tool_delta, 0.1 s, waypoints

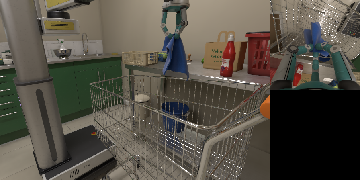R 151 -13 610, 0 100 0, -45 0 89, 5, tips 0 -11 143, 9 4 142, -8 6 143. Camera 1112, -1 31 95, 100 3 0

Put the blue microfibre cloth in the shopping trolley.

R515470500500500500521t500524483i469484473m529481472
